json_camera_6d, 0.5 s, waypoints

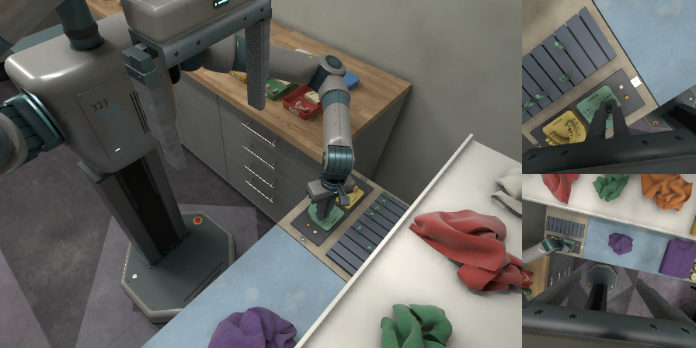R -52 -60 390, 0 63 77, -65 59 -48, 128. L 197 129 1009, 0 63 78, -95 25 -21, 13. Base. Camera 914, 0 -63 -77
{"right": {"position": [-0.052, -0.060, 0.390], "rotation": [0.759, 0.504, -0.412, -0.651, 0.588, -0.481], "gripper": 0.128}, "left": {"position": [0.197, 0.129, 1.009], "rotation": [0.321, 0.735, -0.597, -0.947, 0.247, -0.206], "gripper": 0.013}, "base": [0.000, 0.000, 0.000]}

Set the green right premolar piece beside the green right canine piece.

{"right": {"position": [-0.051, -0.059, 0.389], "rotation": [0.759, 0.504, -0.413, -0.651, 0.588, -0.480], "gripper": 0.128}, "left": {"position": [0.196, 0.129, 1.012], "rotation": [0.321, 0.735, -0.598, -0.947, 0.246, -0.206], "gripper": 0.008}, "base": [0.000, 0.000, 0.000]}
